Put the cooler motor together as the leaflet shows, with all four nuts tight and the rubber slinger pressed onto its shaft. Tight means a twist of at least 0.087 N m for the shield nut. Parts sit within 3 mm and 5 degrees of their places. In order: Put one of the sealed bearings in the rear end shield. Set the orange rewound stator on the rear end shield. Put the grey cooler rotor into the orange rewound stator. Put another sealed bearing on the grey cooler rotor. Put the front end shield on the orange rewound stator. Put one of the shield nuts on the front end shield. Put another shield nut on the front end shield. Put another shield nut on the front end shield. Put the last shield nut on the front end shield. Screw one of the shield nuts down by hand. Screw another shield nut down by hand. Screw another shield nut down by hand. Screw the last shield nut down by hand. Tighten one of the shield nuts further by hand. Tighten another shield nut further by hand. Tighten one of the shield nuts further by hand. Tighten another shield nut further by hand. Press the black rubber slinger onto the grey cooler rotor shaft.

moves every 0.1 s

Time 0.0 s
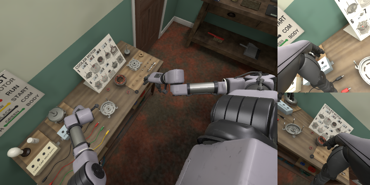C565 R521685349500600500416500554096t515488623i526605624m505606625r484606622l460602603e615611311 L410712311500600500584500446096t515512623i526395624m505394625r484394622l460398603e458623231 E443565

hold
hold
L497501498501499500500
L493503495502496501500
L489506490503494502500
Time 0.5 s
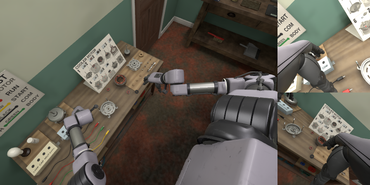C565 R521685349500600500416500554096t515488623i526605624m505606625r484606622l460602603e615611311 L408712310499600502586502449096t515512623i526395624m505394625r484394622l460398603e458623230 E443565

L486508487504492502500
L482510482506490503500
L479510479508489504500
L476513473509487504500
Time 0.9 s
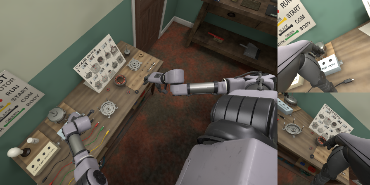C565 R521685349500600500416500554096t515488623i526605624m505606625r484606622l460602603e615611311 L399717302493599511592510463096t515512623i526395624m505394625r484394622l460398603e459628225 E443565

L474513470510486505500
L472512465511485506500
L474512461512486506500
L473511456514486506500
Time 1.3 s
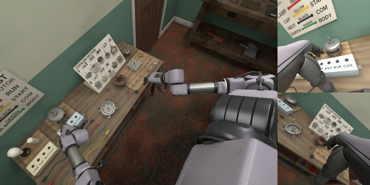C565 R521685349500600500416500554096t515488623i526605624m505606625r484606622l460602603e615611311 L387722287482595525597522486096t515512623i526395624m505394625r484394622l460398603e460636216 E443565

L473509453516487507500
L475508447516488508500
L479505444516490508500
L483503441516493507500
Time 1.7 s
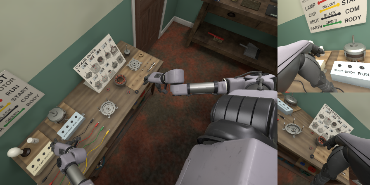C565 R521685349500600500416500554096t515488623i526605624m505606625r484606622l460602603e615611311 L376724265467584543594533508096t515512623i526395624m505394625r484394622l460398603e464644201 E443565

L487501436515496507500
L493500429512500507500
L500499420506505508500
L508497415500510507500e527510435
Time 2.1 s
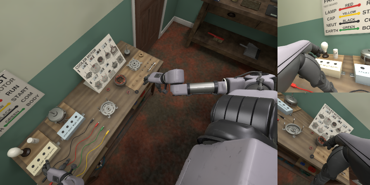C565 R521685349500600499416500554096t515488623i526605624m505606625r484606622l460602603e615611311 L374724239460574554591540511096t515512623i526395624m505394625r484394622l460398603e472651179 E443565

L517494415496514504500e528503431
L524491419493516500500e529496430
L529489427490516496500
L532487436488514493500
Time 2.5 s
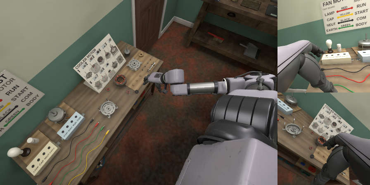C565 R521685348500600499416500554096t515488623i526605624m505606625r484606622l460602603e615611311 L385720201475581553591538483096t515512623i526395624m505394625r484394622l460398603e483650150 E443565

L533485443487512492500
L534483447485511490500
L533480453484509490500
L530478461484506491500
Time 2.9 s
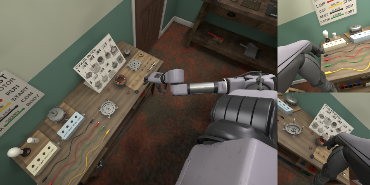C565 R521685349500600499416500554096t515488623i526605624m505606625r484606622l460602603e615611311 L401713179494594535591519463096t515512623i526395624m505394625r484394622l460398603e492639126 E443565

L528478468484504493500
L525477474485503495500
L523476480487502496500
L520476485489501498500
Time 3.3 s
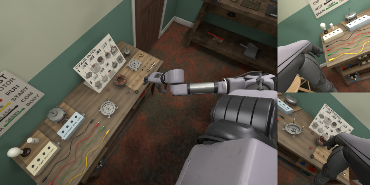C565 R521685349500600499416500554096t515488623i526605624m505606625r484606622l460602603e615611311 L412703167502599514590504458096t515512623i526395624m505394625r484394622l460398603e494625110 E443565

L518476490490500499500
L516478494492500500500
L513481497494500501500
L511484499495500501500
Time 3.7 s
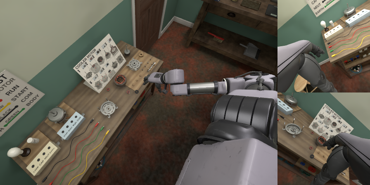C565 R521685349500600499416500554096t515488623i526605624m505606625r484606622l460602603e615611311 L417695165501600504591501458096t515512623i526395624m505394625r484394622l460398603e494614101 E443565

L509486500497499501500
L507489501498500501500
L504493501
L502496501499500500500
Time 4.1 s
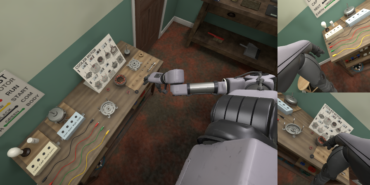C565 R521685349500600500416500554096t515488623i526605624m505606625r484606622l460602603e615611311 L420690165500600500591500458096t515512623i526395624m505394625r484394622l460398603e492609098 E443565

hold
hold
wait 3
Rr501484501l501495502
Rr504456492l506472506
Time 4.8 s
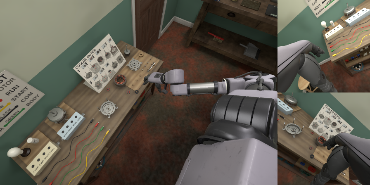C565 R521685349500600500416500554096t515488623i526605624m505606625r484603622l461601604e615611311 L420690165500600500591500458096t515512623i526395624m505394625r484394622l460398603e492608098 E443565

Rr505438465l512443490
Rr503453448l511443461
Rr501479457l506467454
Rl501493470
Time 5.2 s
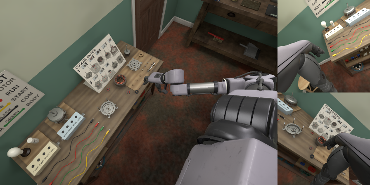C565 R521685349500600500416500554096t515488623i526605624m505606625r489540574l473537572e615611311 L420690165500600500591500458096t515512623i526395624m505394625r484394622l460398603e492608098 E443565

Rr500499493l499501489
Rr500500496l500500495
B500499504
B499496514
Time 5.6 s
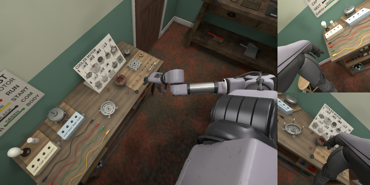C565 R520685349500600500416500554096t515488623i526605624m505606625r489540566l473538560e615611311 L421690164500600500591500458096t515512623i526395624m505394625r484394622l460398603e492608098 E443565

B498493526
B498490537
B497487547
B497484557
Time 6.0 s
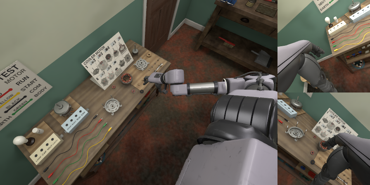C564 R520689346500600500415500553096t515488623i526605624m505606625r489540566l473537560e615615310 L423693161500600500591500460096t515512623i526395624m505394625r484394622l460398603e495612095 E443565

B496483564
B496481570
B496480575
B496479578
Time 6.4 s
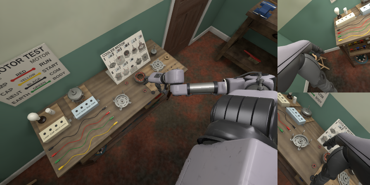C565 R517684346500600500414500551096t515488623i526605624m505606625r489540566l473537560e613610312 L424688159500600500592500461096t515512623i526395624m505394625r484394622l460398603e497607094 E443565

B496478579
B496479578
B496479578
B497481571
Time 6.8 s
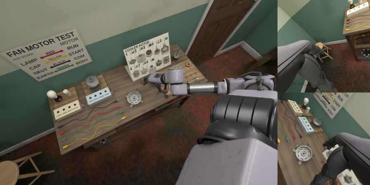C565 R520686345500600500415500553096t515488623i526605624m505606625r489540566l473537560e615612308 L423691159500600500591500460096t515512623i526395624m505394625r484394622l460398603e495609093 E443565

B497482564
B497484558
B497486550
B498489540
